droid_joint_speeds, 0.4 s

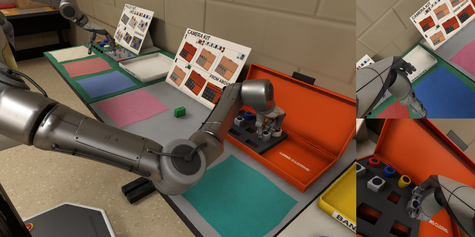R joints 49 42 -36 76 42 -66 30, 812 -331 48, 1 -1 -100, 100 5 1, 25, tips 15 28 135, 25 69 136, 7 70 135, -11 47 60. L joints 77 114 -89 112 -88 38 -161, 494 485 179, 0 0 -100, -100 0 0, 104, tips 9 10 133, 25 -112 135, 6 -113 135, -11 -113 131. Torso joints 622. Base. Camera 174 -764 585, 44 71 -56, 85 -53 0

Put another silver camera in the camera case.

[0.00, 0.00, 0.00, 0.00, 0.00, 0.00, 0.00, 0.72, -0.001, -0.012, -0.001, 0.000, 0.008, 0.001, 0.000, 0.008, 0.001, 0.000, 0.000, 0.000, 0.00, 0.00, 0.00, 0.00, 0.00, 0.00, 0.00, 0.00, 0.000, 0.000, 0.000, 0.000, 0.000, 0.000, 0.000, 0.000, 0.000, 0.000, 0.000, 0.000, 0.000, 0.000, 0.000, 0.000]
